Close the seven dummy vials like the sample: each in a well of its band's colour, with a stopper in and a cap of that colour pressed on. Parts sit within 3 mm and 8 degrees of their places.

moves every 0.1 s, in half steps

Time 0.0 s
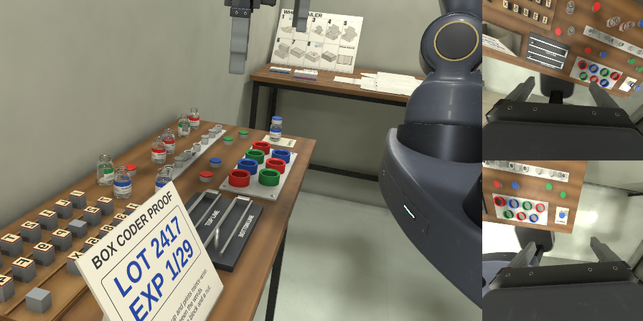C523 R536519500501600499504501600110e607437474 L503527408500600499504501600110e557443357

R501498498 L501498498
R496502499 L503498491
R485510500501502502500 L508498479
R474520504501504504500 L512498463
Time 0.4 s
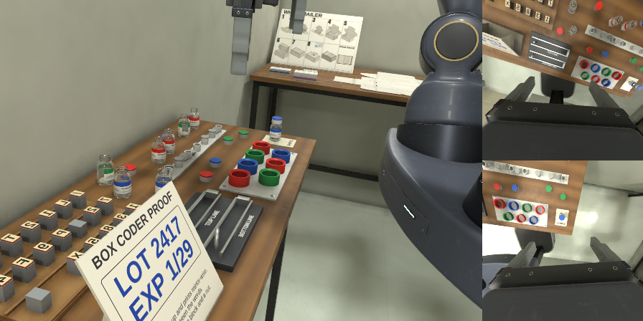C523 R533520500500600499505501600110e605437475 L504527405500600499504501600110e558442356

R464524507502506506460 L517496451
R455530509502506508460 L519494440
R447534510501506510460 L525494430
R438540510501508510463 L528494419
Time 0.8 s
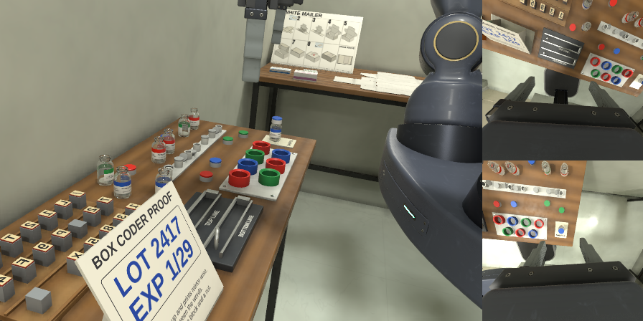C523 R522528503494600500509501600060e596438478 L508526391500600499504501600110e564439347

R436542509503508510500 L527492417
R433542512503508510500 L529490416
R431542513502510512500 L530488414
R429542515502510512500 L528488414
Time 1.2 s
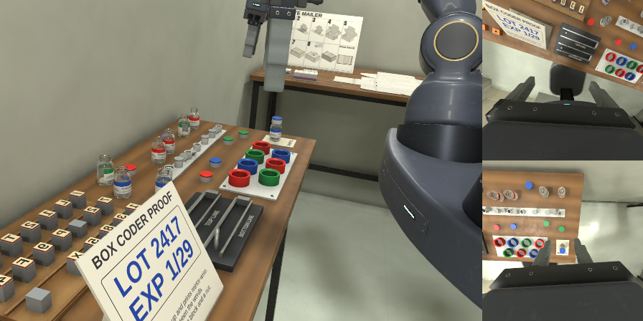C523 R507538506487599502516500599044e583442483 L514524373500600499504501600110e573437334

R429542515503508511500 L526490415
R432544516503508511500 L526494415
R432546516501510510500 L529494416
R436546515501510510500 L530492420
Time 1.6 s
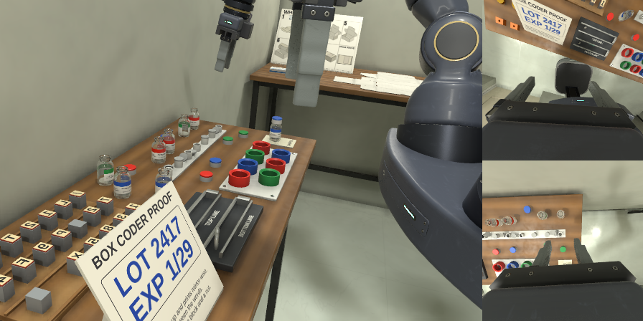C523 R492548509481598504523501597044e570449487 L520523355500600499504501600110e584436324

R441546512503508510500 L530492420
R450544509503506510500 L529492424
R459546508 L529492429
R473544506501502504500 L524492441
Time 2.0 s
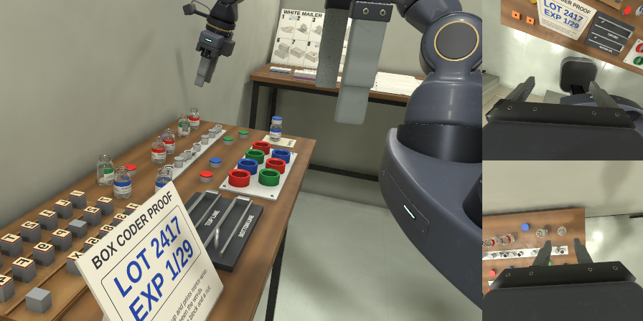C523 R481558512476597506526500596044e559456489 L525521339500600499504501600110e595437318

R480544502 L521494446
R487538500 L517496453
R490534501 L514496458
R492526502 L511496467
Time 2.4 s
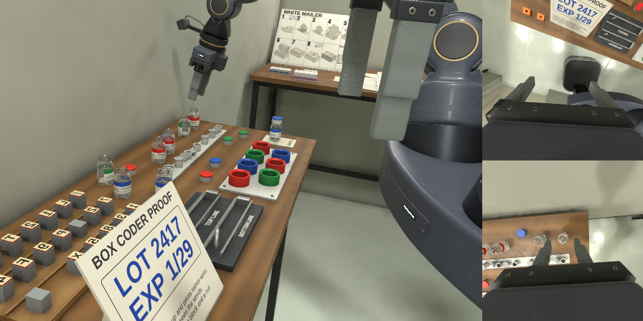C523 R478567512476597506527500596044e553462490 L528520329500600499504501600110e601438315

R496522501 L509498474
R498512499 L506498484
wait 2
L502500499
hold
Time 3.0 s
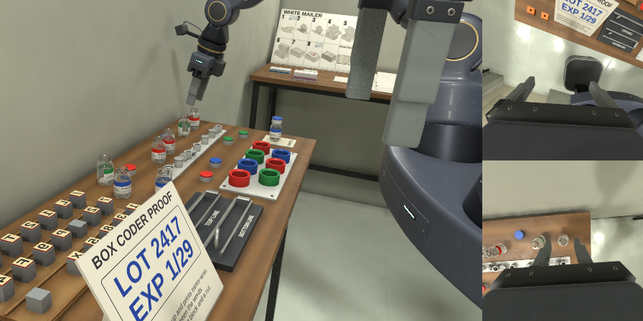C523 R477569512476597506527500596044e551464491 L529520326500600499504501600110e603439315

hold
R502496499 L504498499
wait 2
L502500499
hold
R502500499
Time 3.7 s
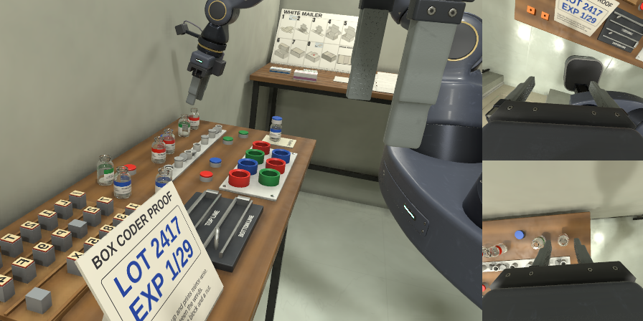C523 R477569512476597506527500596044e551464491 L529520326500600499504501600110e603439315

R502510499
R502520499
R502528501
R501532502
